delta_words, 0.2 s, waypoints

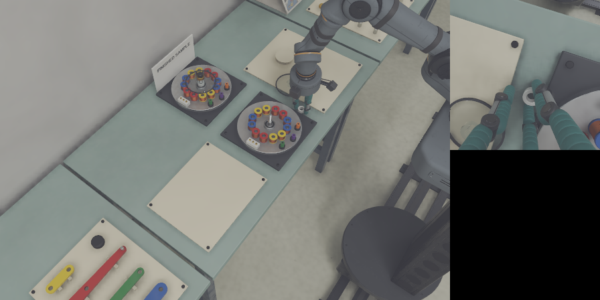R 256 1166 944, 10 99 13, 39 8 -92, 30. Base. Camera 2035, -2 84 55, 100 2 0

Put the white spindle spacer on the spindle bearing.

R left 2 up 25 near 1 tipaway 0 close 8 B500501500
